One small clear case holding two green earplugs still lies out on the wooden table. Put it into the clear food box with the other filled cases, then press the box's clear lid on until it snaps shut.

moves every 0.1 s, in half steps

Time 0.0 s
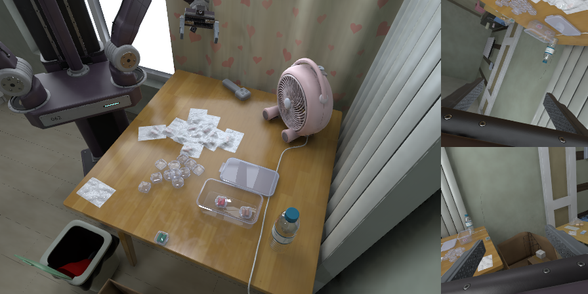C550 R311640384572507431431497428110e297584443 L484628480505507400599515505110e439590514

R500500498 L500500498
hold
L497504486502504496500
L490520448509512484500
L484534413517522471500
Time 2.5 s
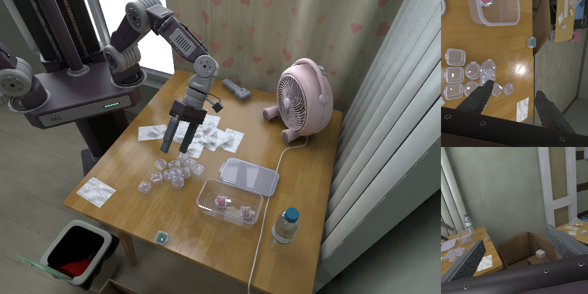C550 R311640384572507431431497428110e297584443 L467670382463574443442434452076e446598459

L490532406482540453500
L492534406480538453494
L491534404478538453500
L491532404478538453497
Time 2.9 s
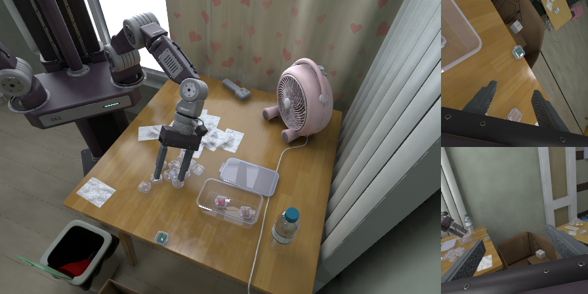C550 R311640384572507431431497428110e297584443 L464677362472577443413455481065e444605447

L491532402478538453500
L491530400476536451500
L491530400476534451500
L492526412478530457500
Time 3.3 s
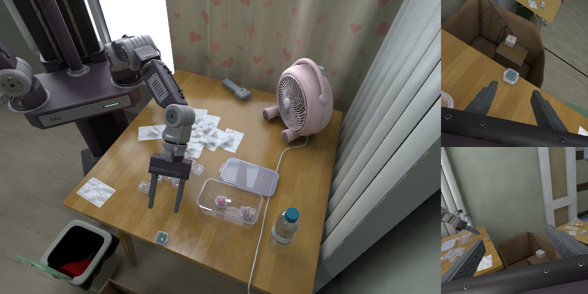C550 R311640383572507431431497428110e297584443 L462685341483576438402488513062e442617435

L496514450487516475500
L499502484494504490500
hold
hold
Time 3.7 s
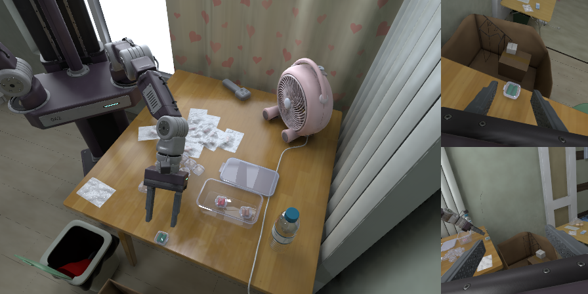C550 R311640383572507431431497428110e297584443 L462687334486575435402500520062e441621432

hold
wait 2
L502496502
hold
hold
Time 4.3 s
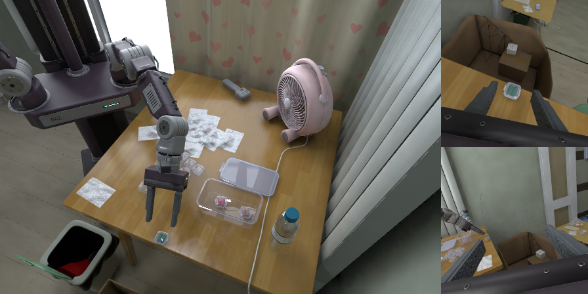C550 R311640383572507431431497428110e297584443 L462687334487574435402500520062e441621432

L497524488494504502500
L495546474490508502500
L497550474492508502500
L497540482
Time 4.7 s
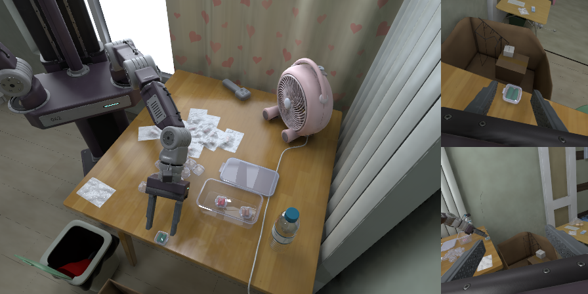C550 R311640383572507431431497428110e297584443 L461694330483572432403500524062e442630430

L497532488498502500500
L498526492
L498516496498500500500
hold
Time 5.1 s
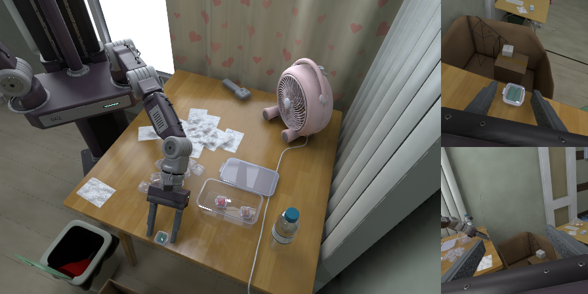C550 R311640383572507431431497428110e297584443 L461700328482571432403500525062e443636428

hold
L500498502500500500460
L500498500500500500460
L500498500500500500460
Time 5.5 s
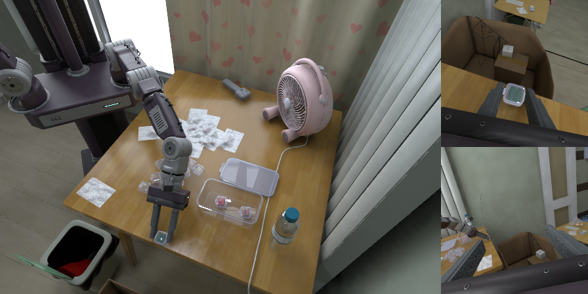C550 R311640383572507431431497428110e297584443 L461700327482571432403500525037e443636428

L500500502500500500490
L500496502500500500490
L502476508500500500490
L505452514
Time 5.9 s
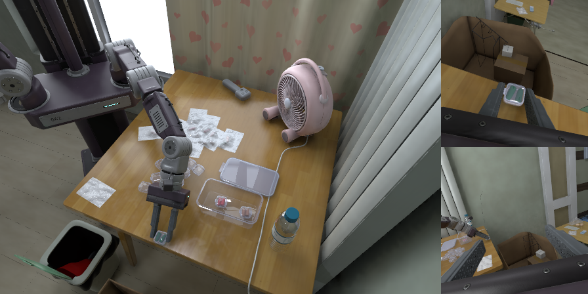C550 R311640383572507431431497428110e297584443 L461698328482571431403500525037e443634428

L505442520
L503444518
L503466512
hold
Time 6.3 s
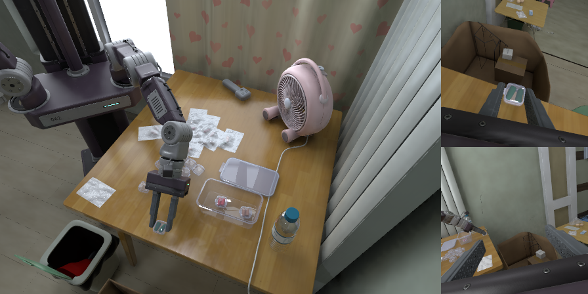C550 R311640384572507431431497428110e297584443 L462688331482571432403500525037e442626431

L500498502
hold
hold
hold
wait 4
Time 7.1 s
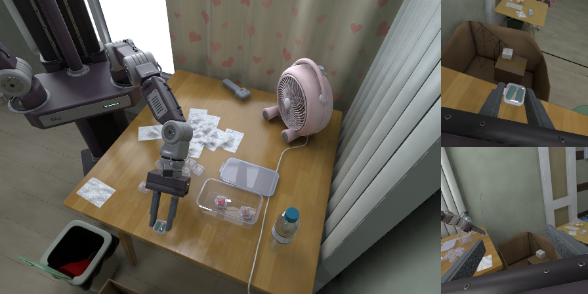C550 R311640383572507431431497428110e297584443 L462688331482571432403500525037e442626431

L523484515512478501500
L545472528522456505500
L556468535524446503500
L558472535522444501500
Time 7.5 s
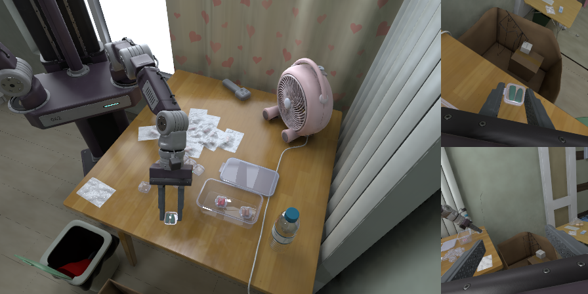C550 R311640383572507431431497428110e297584443 L471683337500579439400496495037e440620433

L558478533518442499500
L560484533514440497500
L560488535510440494500
L560490537506440492500
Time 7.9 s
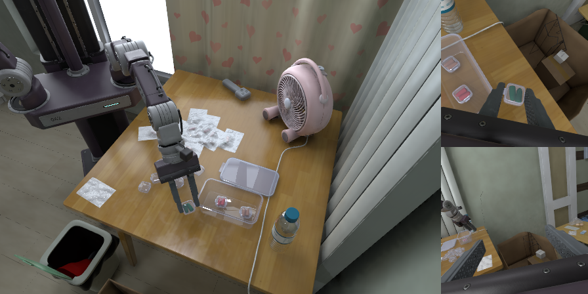C550 R311640383572507431431497428110e297584443 L483680344525584452412499453037e438617433

L560494535502438490500
L560496535497438488500
L560498535493440486500
L560496537489442484500
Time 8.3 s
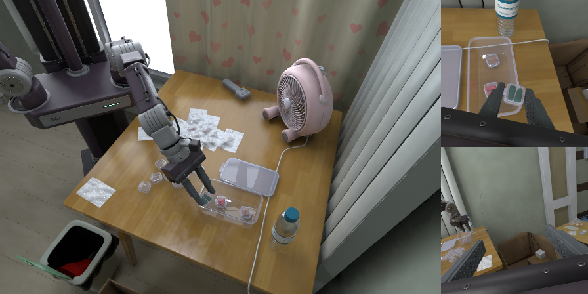C550 R311640383572507431431497428110e297584443 L496680351550580467441503420037e435618432

L562496537485444481500
L558498535483450479500
L535498522487470485500
L512498509
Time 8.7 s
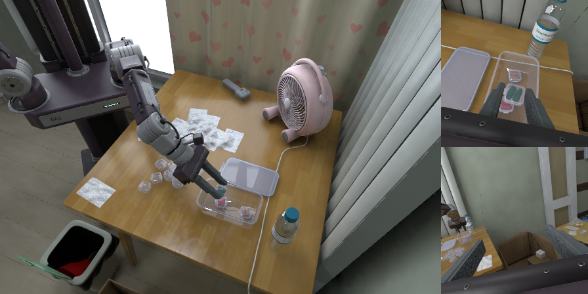C550 R311640383572507431431497428110e297584443 L505679357567571476466500406037e435619430

hold
L500498502500498500500
hold
hold
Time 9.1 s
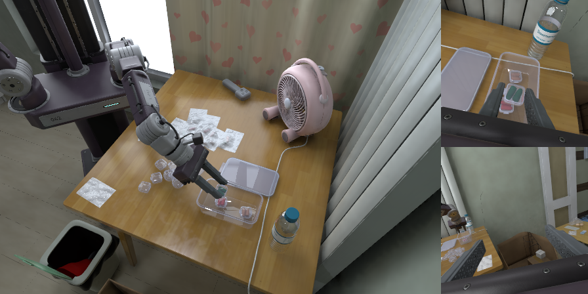C550 R311640383572507431431497428110e297584443 L505679357567570477467500406037e434620430

L500524502500502500500
L500548502
L502554502
L500548502
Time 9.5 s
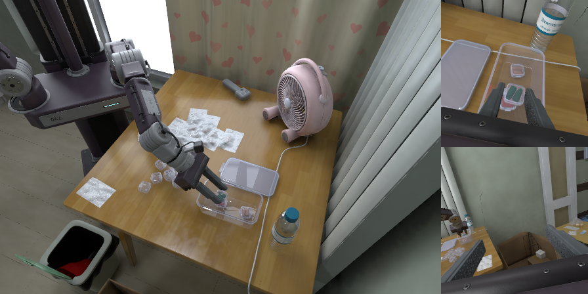C550 R311640383572507431431497428110e297584443 L505689357567570476466500406037e435622429

L500540502
L500530502500502500514
L500516502500500500509
hold
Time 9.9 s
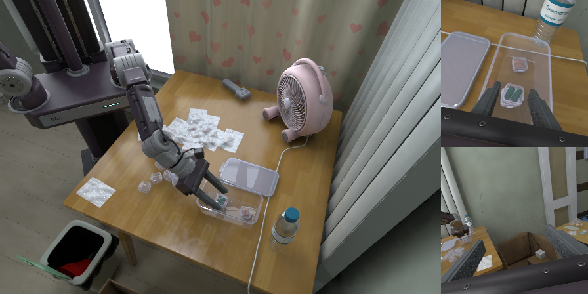C550 R311640383572507431431497428110e297584443 L505695357567570476466500406051e435625428

hold
hold
hold
L500490502
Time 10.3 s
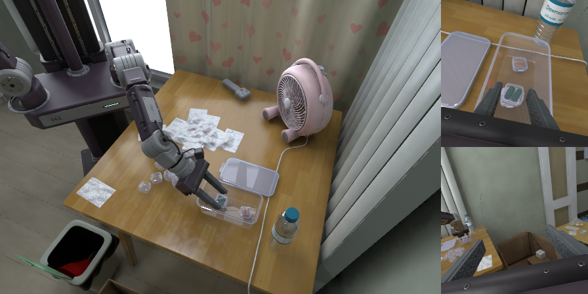C550 R311640383572507431431497428110e297584443 L505694357567571476466500406046e435625428

L500454502
L500420506
L497420530502500498505
L499444560504498492511
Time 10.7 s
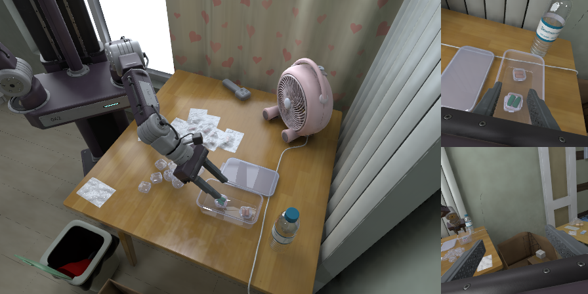C550 R311640383572507431431497428110e297584443 L505680361568570477466502406057e434617431

L500470584504498490500
L499492600504500492505
L497516604502502496500
L495536602500502502500
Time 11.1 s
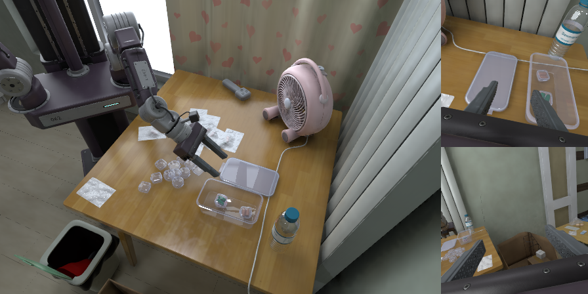C550 R311640384572507431431497428110e297584443 L504680381571566476465504406062e432601443

L493552596496502510500
L492560584497500514500
L494542552498500510500
L497516520
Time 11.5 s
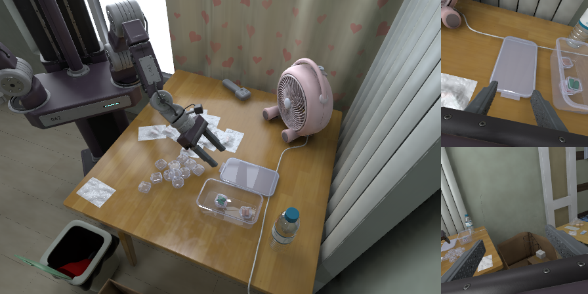C550 R311640384572507431431497428110e297584443 L503690395566570474464500407062e434596450

hold
hold
L504524500500500502503
L506546498
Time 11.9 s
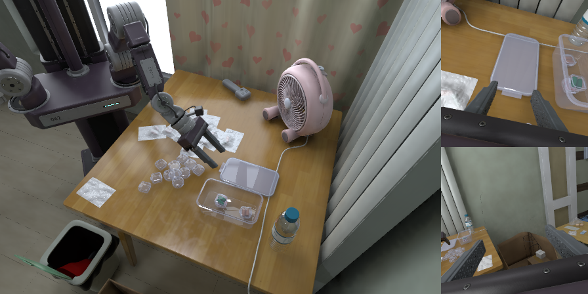C550 R310640384572507431431497428110e297584443 L503693395566571474464500407065e434597449

L508544498
L506532500500500500495
L504522502
L504516500
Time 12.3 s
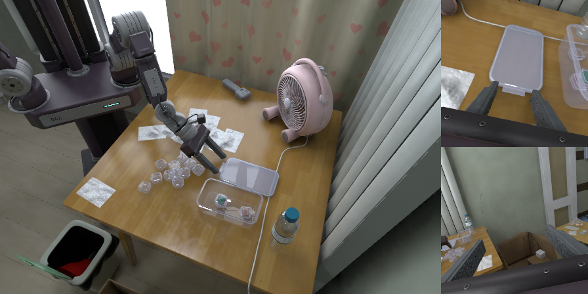C550 R311640384572507431431497428110e297584443 L504700395566571474464500407060e437602446

L508508498
L512502495
L510502498
hold
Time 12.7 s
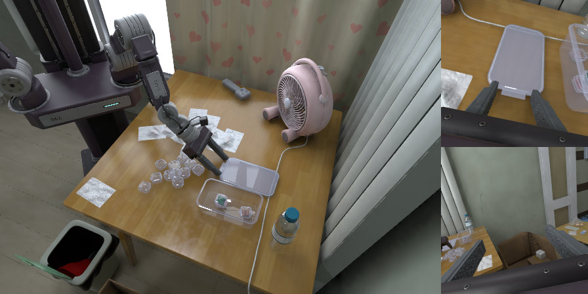C550 R311640384572507431431497428110e297584443 L506701394566571474464500407060e439603445

L500502500
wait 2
L500500500500500500460
L500500500500500500460
L500500502500500500460
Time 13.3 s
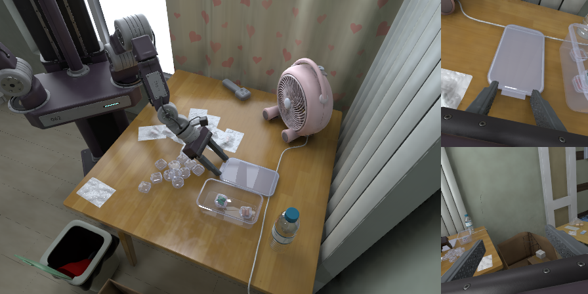C550 R311640384572507431431497428110e297584443 L506701394566571475464500407060e439604444

hold
L500500504502498500490
L500500502500498500490
L500498500500500500490
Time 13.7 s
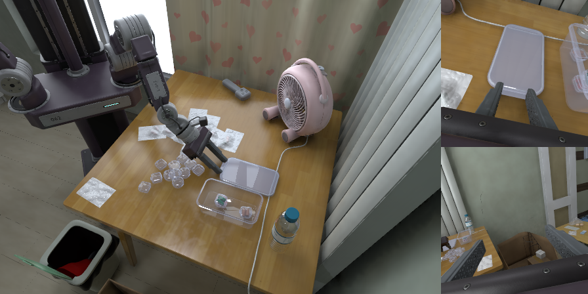C550 R311640384572507431431497428110e297584443 L506701394566571475464500407043e439604444

L500492500
L500484500
L500480502
L500480502
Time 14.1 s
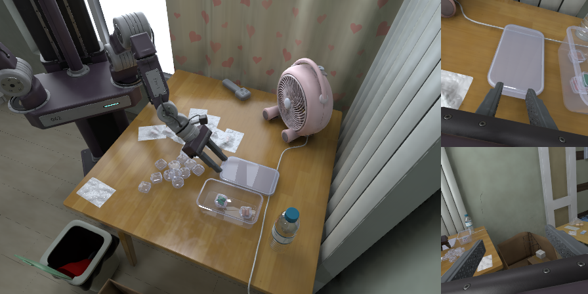C550 R311640383572507431431497428110e297584443 L506699394566571475464500407043e438602445

L502486502
L502494500
hold
hold
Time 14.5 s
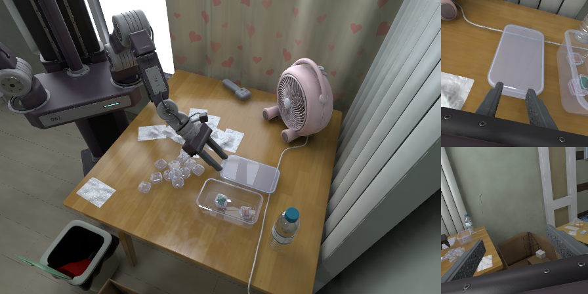C550 R311640384572507431431497428110e297584443 L506697394566571475464500407043e438601446

L496464498
L492428494
L481412483
L470416467
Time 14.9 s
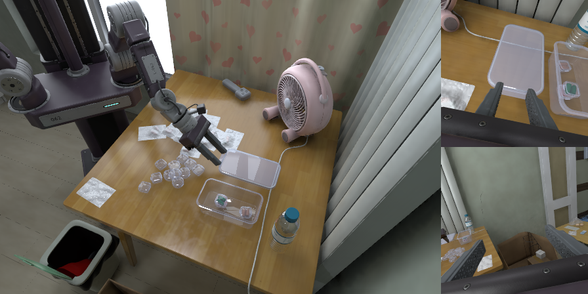C550 R311640384572507431431497428110e297584443 L504685392566571475464500407043e433596450

L454434450500498500500
L441454437
L435472429
L430486425500500500500
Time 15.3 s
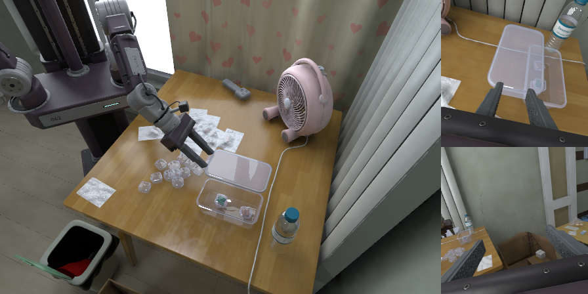C550 R311640384572507431431497428110e297584443 L492674379566571476465500406043e426595447

L430492425
L435496431498500500500
L460500458
L487500485500500500500
